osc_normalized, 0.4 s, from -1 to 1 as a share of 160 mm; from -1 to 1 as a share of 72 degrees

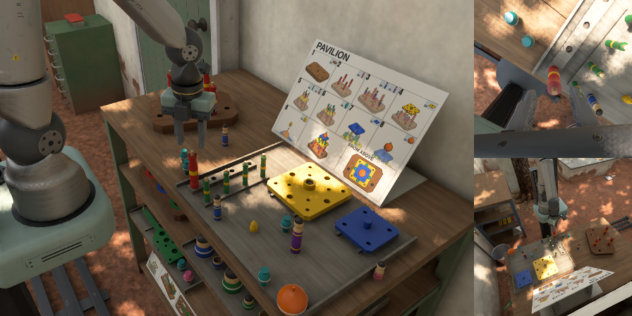R 350 -37 1015, 0 0 -100, 65 -76 0, 42. Base. Camera -2 -743 1533, 46 67 -59, 83 -56 0

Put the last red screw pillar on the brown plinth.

[-0.004, -0.011, -0.363, 0.002, 0.003, 0.049, 0.24, 0.000, 0.000, 0.000]
